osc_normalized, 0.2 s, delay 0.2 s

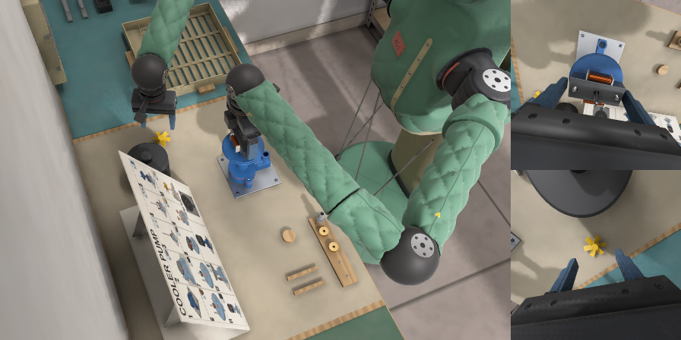R 871 -55 74, 0 0 -100, 92 -38 0, 68. L 690 126 169, 0 0 -100, -5 100 0, 99. Base. Camera 987 878 1306, -22 -49 -85, -94 34 5

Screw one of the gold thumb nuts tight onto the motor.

[0.000, 0.000, 0.000, 0.000, 0.000, 0.000, -0.24, -0.021, 0.031, 0.166, -0.002, 0.002, 0.069, -0.80, 0.000, 0.000, 0.000]
